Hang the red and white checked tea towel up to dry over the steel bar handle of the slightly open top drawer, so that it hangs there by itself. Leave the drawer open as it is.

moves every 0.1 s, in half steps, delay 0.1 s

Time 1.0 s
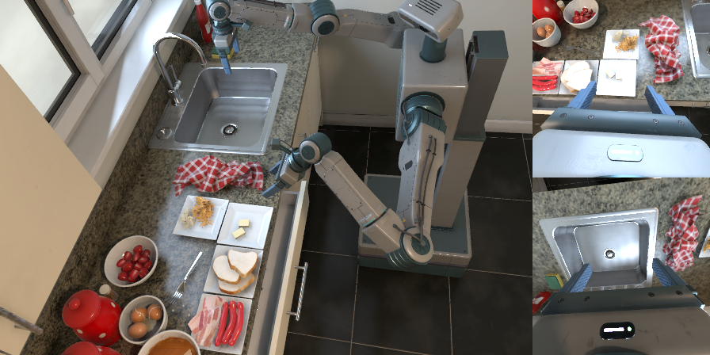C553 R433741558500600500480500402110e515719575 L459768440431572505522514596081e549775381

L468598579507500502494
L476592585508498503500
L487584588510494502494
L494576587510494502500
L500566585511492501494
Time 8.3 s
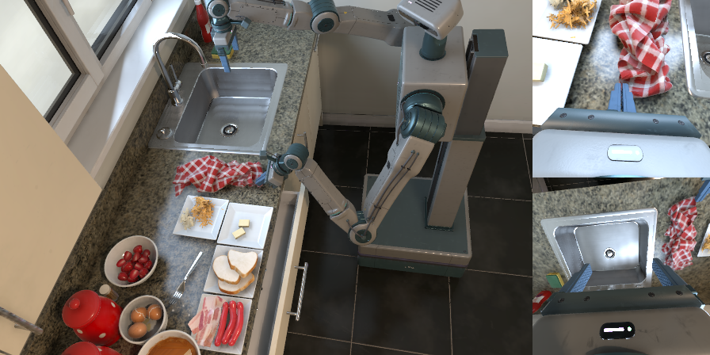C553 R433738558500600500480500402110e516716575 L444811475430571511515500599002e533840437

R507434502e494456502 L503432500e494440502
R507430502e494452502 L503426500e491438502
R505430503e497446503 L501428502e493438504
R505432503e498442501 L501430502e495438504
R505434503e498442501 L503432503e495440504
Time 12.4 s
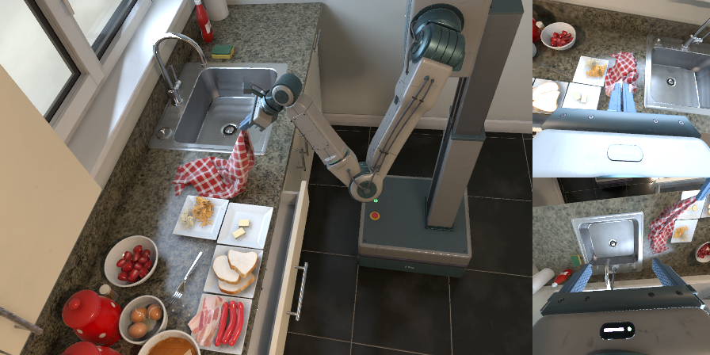C553 R432666558500600500480500402110e515644575 L445737475429569514516497599002e534766432

L541406499522512513500
L550386499524512516500
L557372498526512515500
L561366500528510510500
L561362497532508504500
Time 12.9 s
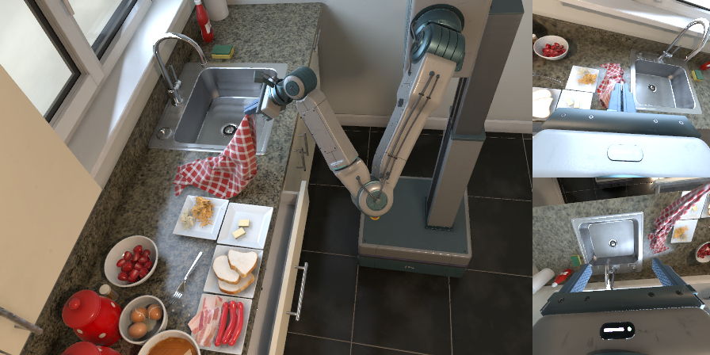C553 R432666558500600500480500402110e515645575 L453719474424559528523485596002e535751412

L560360496537504500500
L556358491543498494500
L553358488546494489500
L549356484552488484500e594282413
L544356480555482481500e592304438
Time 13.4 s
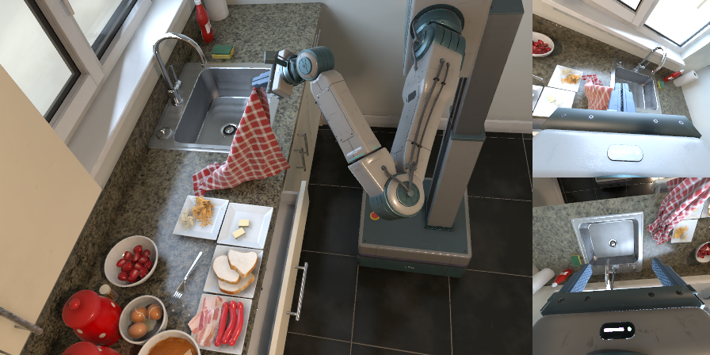C553 R432666558500600500480500402110e515645575 L463692472426552542522459589001e543714386

L541354477558476478500e599316459
L538352477561472476500e612312477
L536352477561468476500
L534352475560466474500
L534356473556462475500
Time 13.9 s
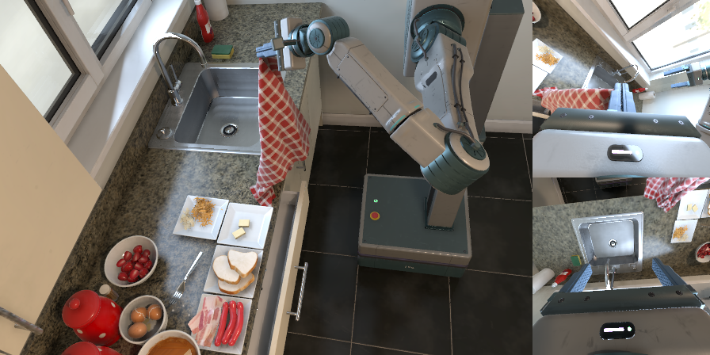C553 R432666558500600500480500402110e515645575 L471661467425545548495423564001e571665377

L534362463553458475500
L531376447544452472500
L529390430537446470500
L526406408528438465500
L524418391521434460500
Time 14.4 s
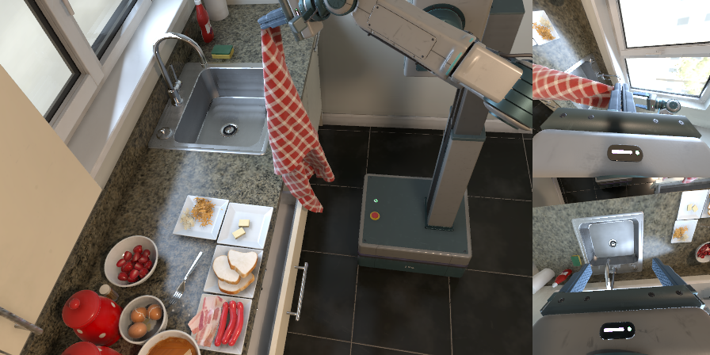C553 R433666558500600500480500402110e515645575 L476639457420546538466412534001e589642385

L525428380516432457500
Re502496499 L524436375514432456500
L523444374513432457500
L522454372512434455500
L519466372512438455500
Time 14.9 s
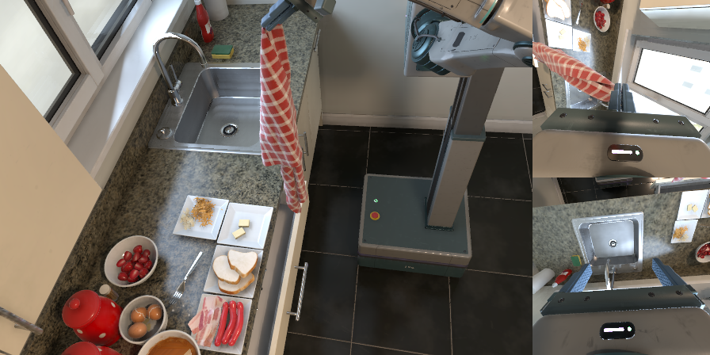C553 R433666558500600500480500402110e515644575 L481625430427569505431428496001e600621400

L518476375512442455500
L515486378512446455500
L514494382511450458500
L512498392510454460500
L509500404508458464500
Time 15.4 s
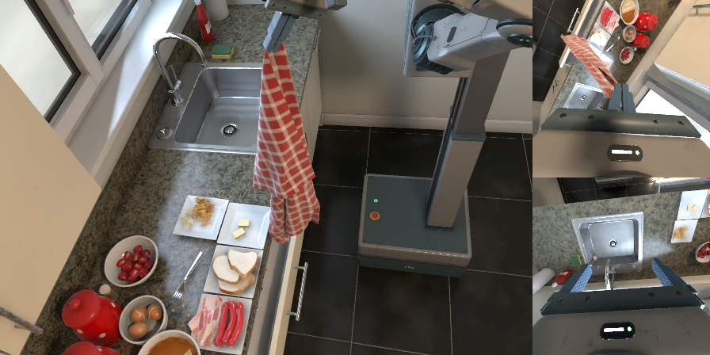C553 R432666558500600500480500402110e516644575 L483622408450586491421450465001e593615405

L507500420506462468500
L502500432503466470500
L498500443500470473500
L498498452498474473500
L497498460495478476500
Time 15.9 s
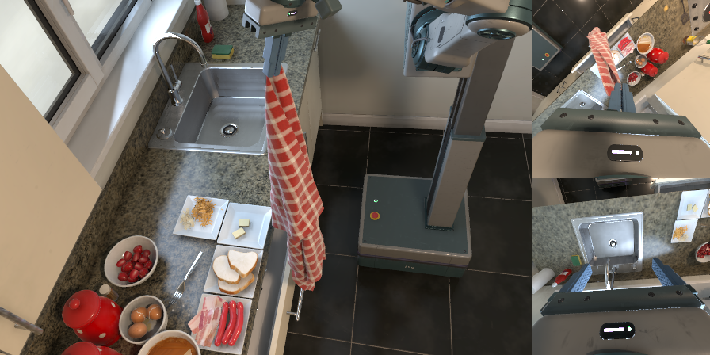C553 R432666558500600500480500402110e516644575 L483622391474595484424470443001e578611409

L498498467493482477500
L500498476492484478500
L502496485491488481500
L503496495494492487500
hold
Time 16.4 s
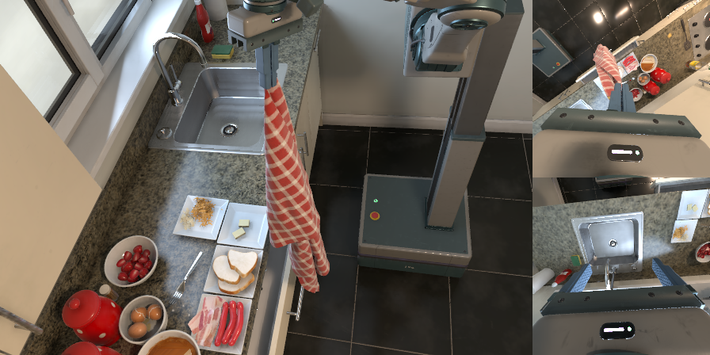C553 R432666558500600500480500402110e516644575 L482622386490597478426478436001e568608413

hold
L507496502499500498500
hold
L504496502
hold
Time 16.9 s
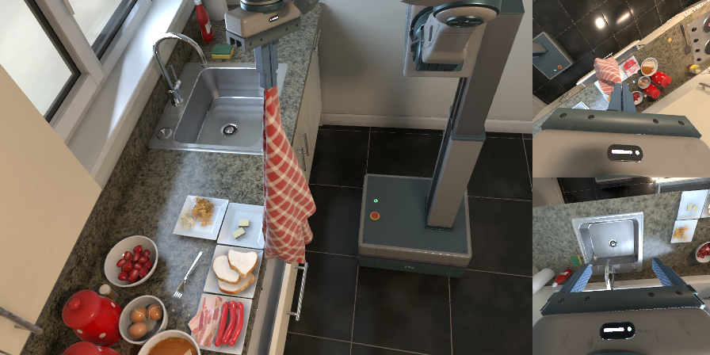C553 R433666558500600500480500402110e516644575 L482622386492597477426479436001e568608414

hold
hold
hold
hold
hold
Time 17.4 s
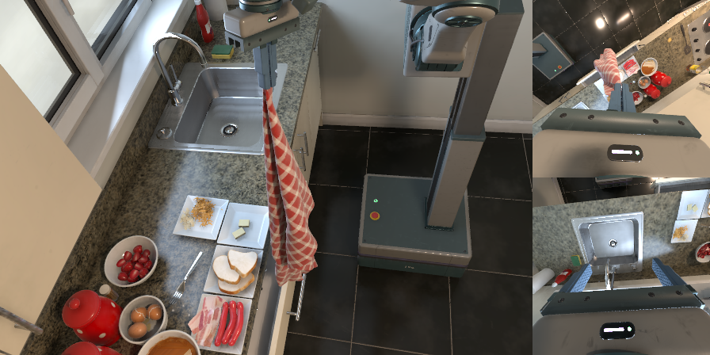C553 R432666558500600500480500402110e516644575 L482622386492597477426479436001e567608414

hold
hold
hold
hold
hold
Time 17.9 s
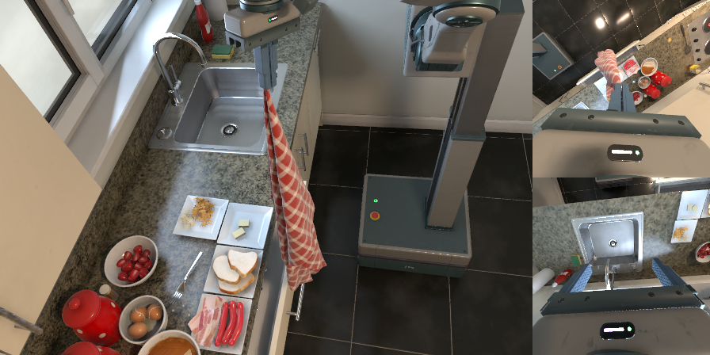C553 R432666558500600500480500402110e516644575 L482622386492597477426479436001e568608414

hold
hold
hold
hold
hold
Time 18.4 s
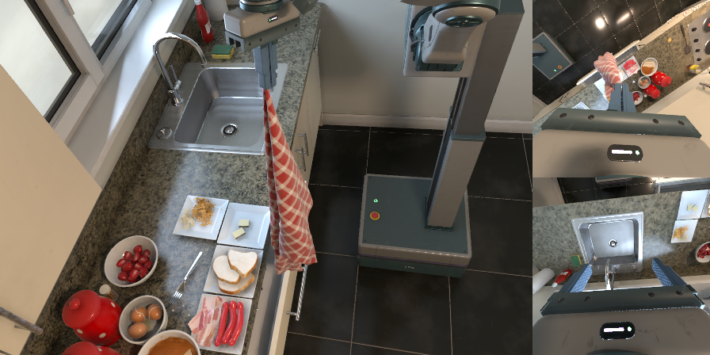C553 R432666558500600500480500402110e516644575 L482622386492597477426479436001e568608414

hold
hold
hold
hold
hold
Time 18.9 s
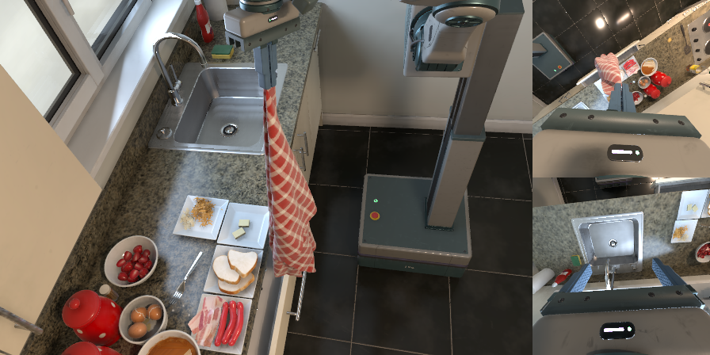C553 R432666558500600500480500402110e516644575 L482622386492597477426479436001e568608414

hold
hold
hold
hold
hold
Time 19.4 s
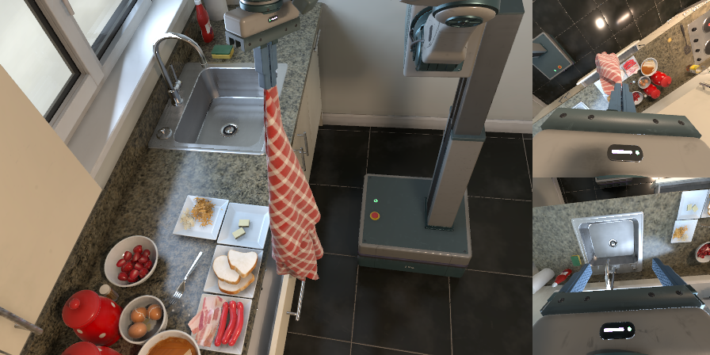C553 R432666558500600500480500402110e516644575 L482622386492597477426479436001e568608414

hold
hold
hold
hold
hold
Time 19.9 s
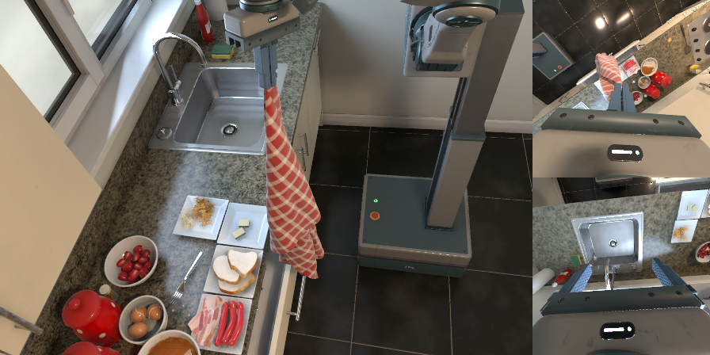C553 R432666558500600500480500402110e516644575 L482622386492597477426479436001e568608414

hold
hold
hold
hold
hold
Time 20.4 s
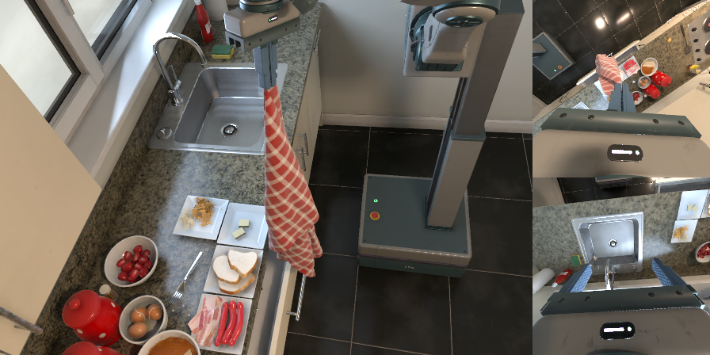C553 R432666558500600500480500402110e516644575 L482622386492597477426479436001e568608414

hold
hold
hold
hold
hold
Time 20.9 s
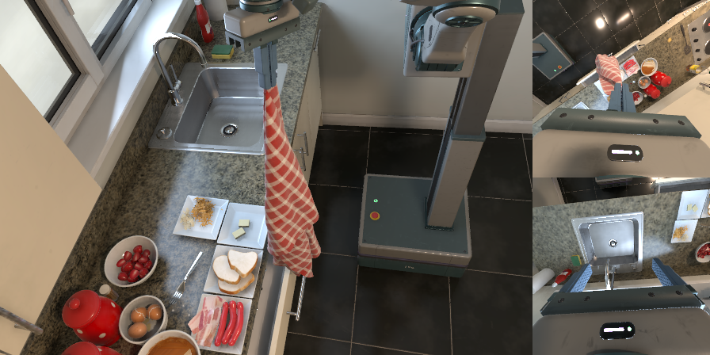C553 R432666558500600500480500402110e516644575 L482622386492597477426479436001e568608414

hold
hold
hold
hold
hold
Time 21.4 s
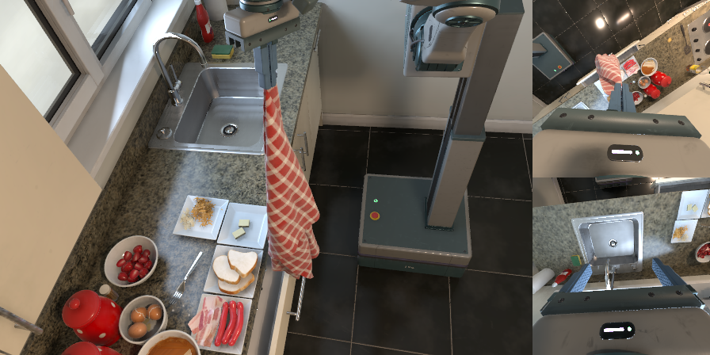C553 R432666558500600500480500402110e516644575 L482622386492597477426479436001e568608414

hold
hold
hold
hold
hold
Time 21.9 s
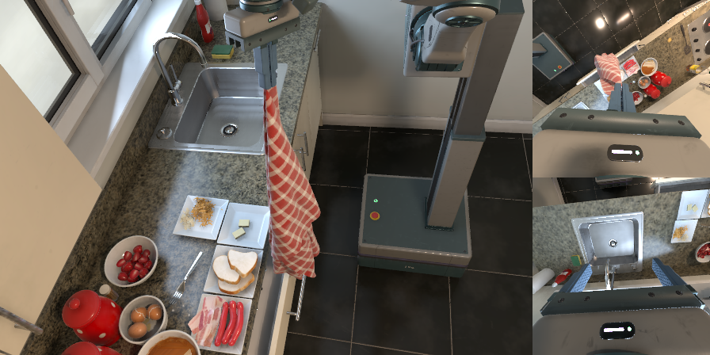C553 R432666558500600500480500402110e516644575 L482622386492597477426479436001e568608414

hold
hold
hold
hold
hold
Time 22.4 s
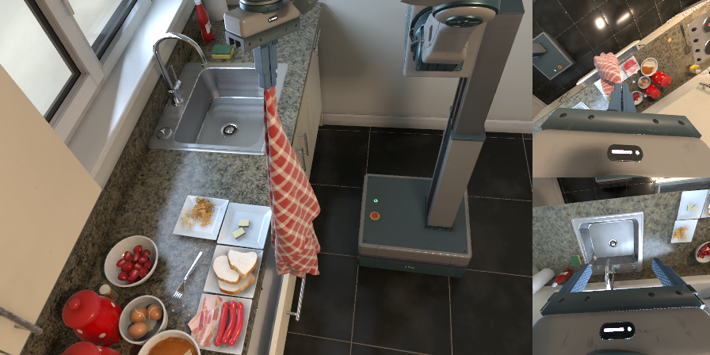C553 R432666558500600500480500402110e516644575 L482622386492597477426479436001e568608414

hold
hold
hold
hold
hold
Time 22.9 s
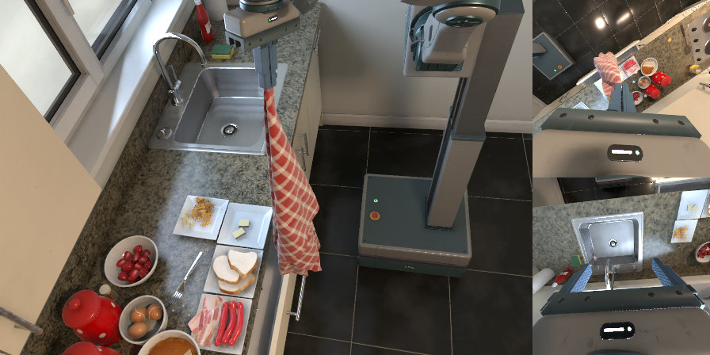C553 R432666558500600500480500402110e516644575 L482622386492597477426479436001e568608414

hold
hold
hold
hold
hold
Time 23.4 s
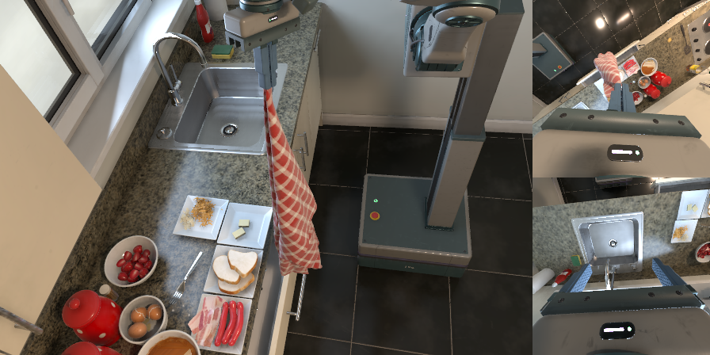C553 R432666558500600500480500402110e516644575 L482622386492597477426479436001e568608414

hold
hold
hold
hold
hold
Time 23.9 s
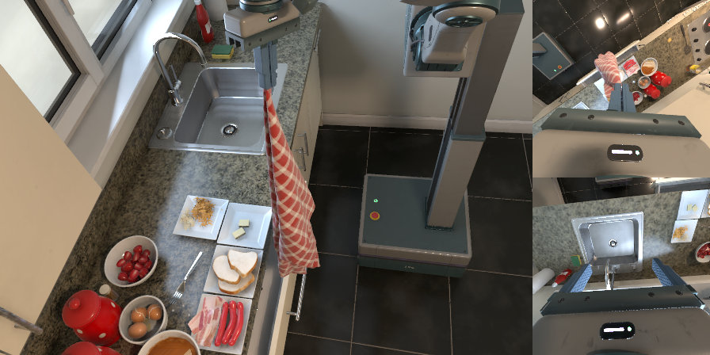C553 R432666558500600500480500402110e516644575 L482622386492597477426479436001e568608414

hold
hold
hold
hold
hold
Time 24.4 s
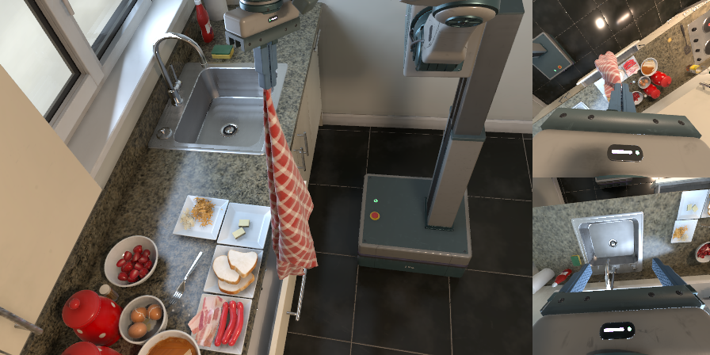C553 R432666558500600500480500402110e516644575 L482622386492597477426479436001e568608414

hold
hold
hold
hold
hold
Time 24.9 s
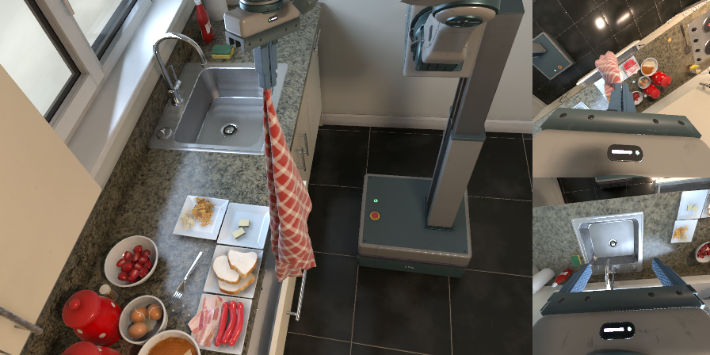C553 R432666558500600500480500402110e516644575 L482622386492597477426479436001e568608414

hold
hold
hold
hold
hold
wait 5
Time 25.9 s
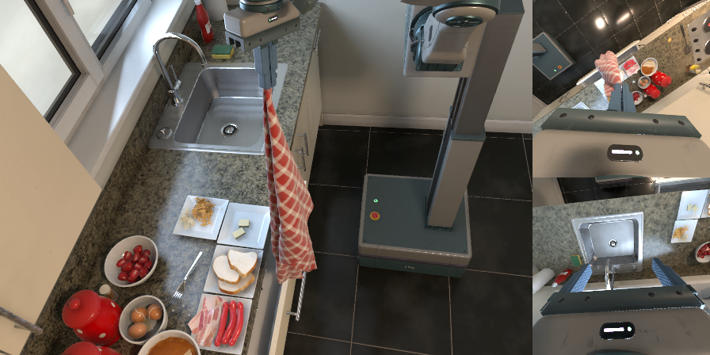C553 R432666558500600500480500402110e516644575 L482622386492597477426479436001e568608414

hold
hold
hold
hold
hold
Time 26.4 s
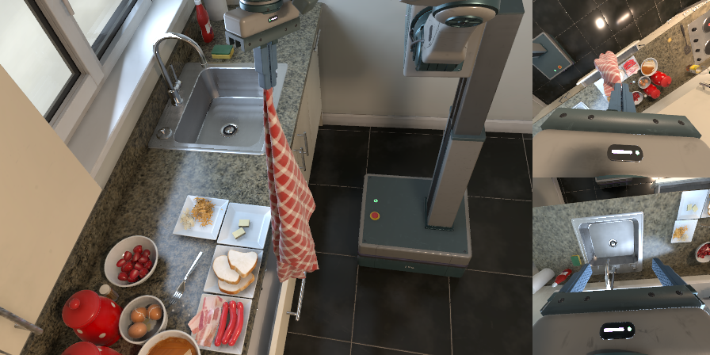C553 R432666558500600500480500402110e516644575 L482622386492597477426479436001e568608414

hold
hold
hold
hold
hold
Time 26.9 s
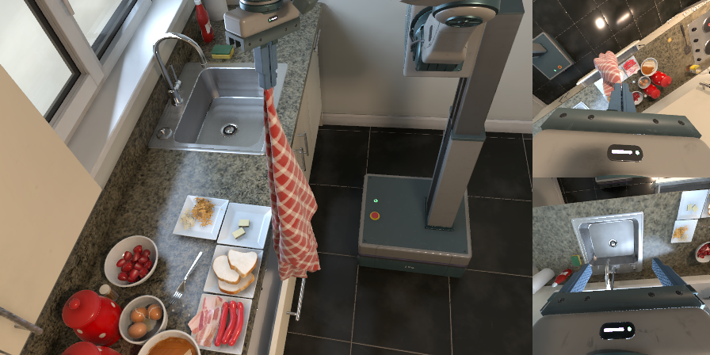C553 R432666558500600500480500402110e516644575 L482622386492597477426479436001e568608414

hold
hold
hold
hold
hold
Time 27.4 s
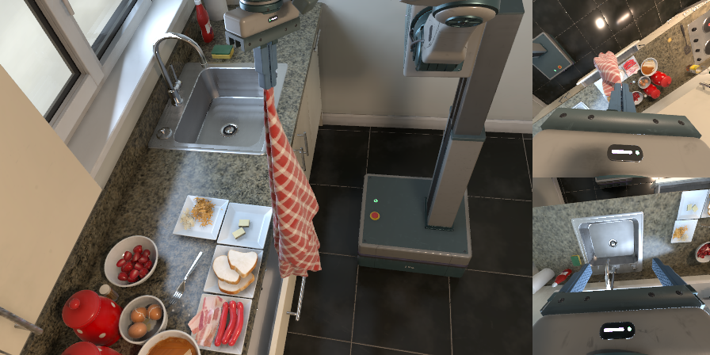C553 R432666558500600500480500402110e516644575 L482622386492597477426479436001e568608414

hold
hold
hold
hold
hold
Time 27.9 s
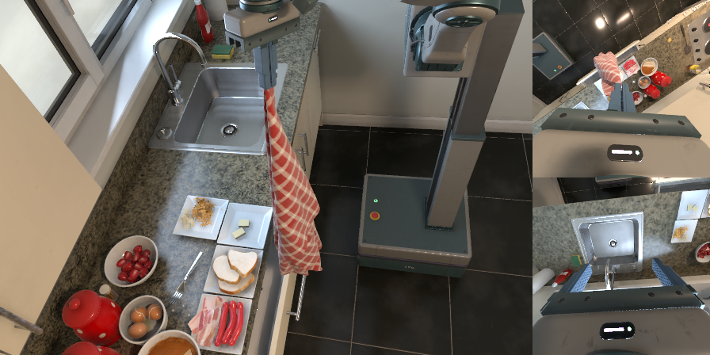C553 R432666558500600500480500402110e516644575 L482622386492597477426479436001e568608414

hold
hold
hold
hold
hold
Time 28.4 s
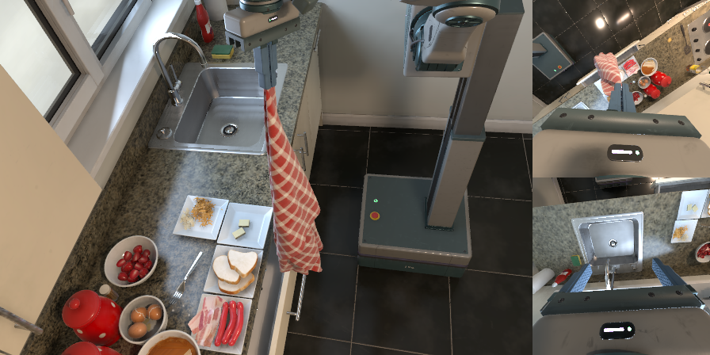C553 R432666558500600500480500402110e516644575 L482622386492597477426479436001e568608414

hold
hold
hold
hold
hold
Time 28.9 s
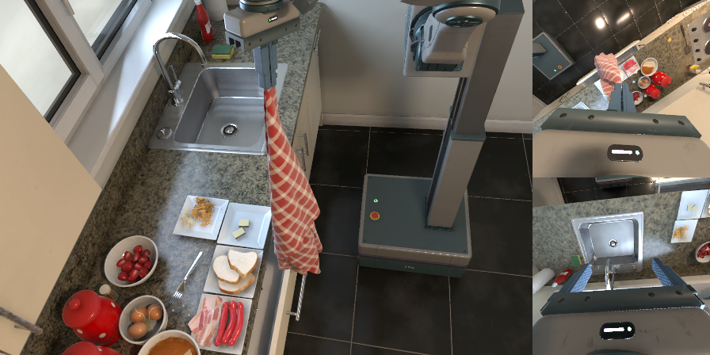C553 R432666558500600500480500402110e516644575 L482622386492597477426479436001e568608414

hold
hold
hold
hold
hold
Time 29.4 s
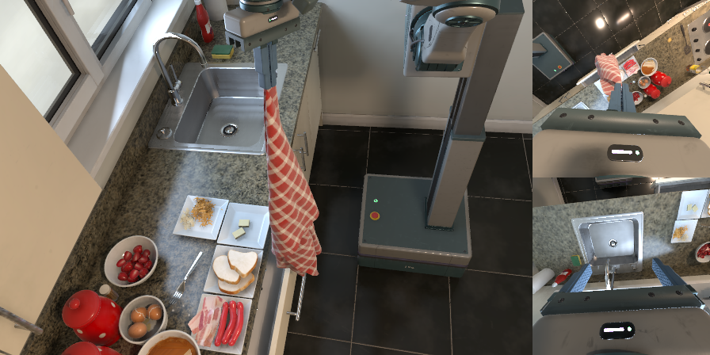C553 R432666558500600500480500402110e516644575 L482622386492597477426479436001e568608414

hold
hold
hold
hold
hold
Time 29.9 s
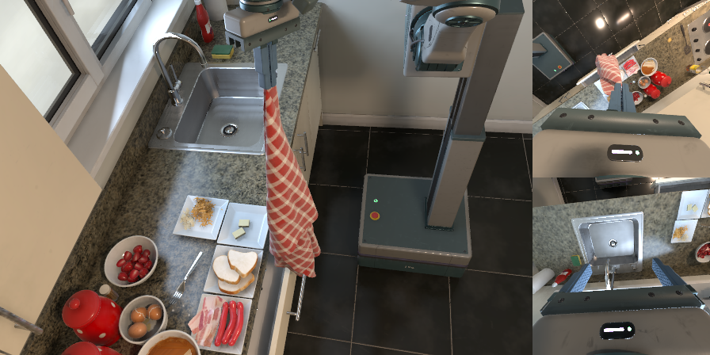C553 R432666558500600500480500402110e516644575 L482622386492597477426479436001e568608414

hold
hold
hold
hold
hold
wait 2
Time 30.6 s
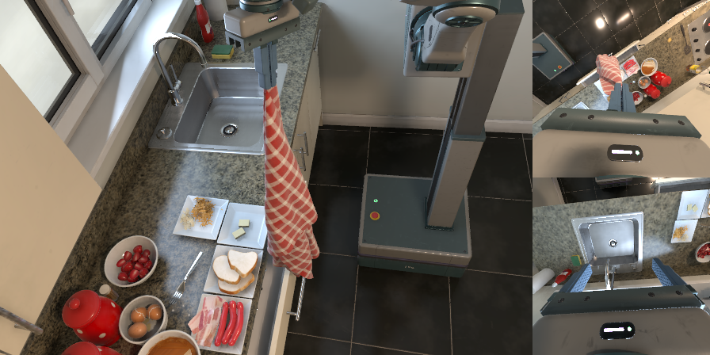C553 R432666558500600500480500402110e516644575 L482622386492597477426479436001e568608414

hold
hold
hold
hold
hold
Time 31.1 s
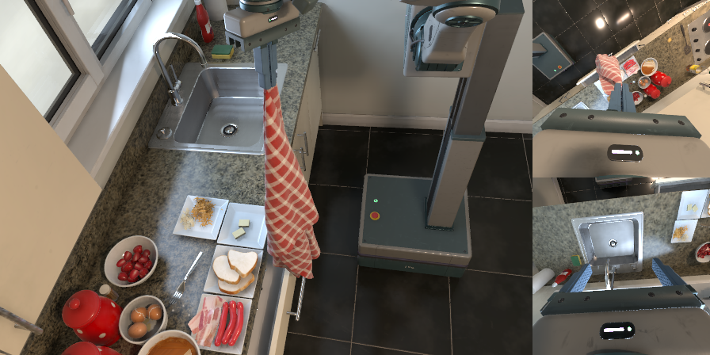C553 R432666558500600500480500402110e516644575 L482622386492597477426479436001e568608414

hold
hold
hold
hold
hold
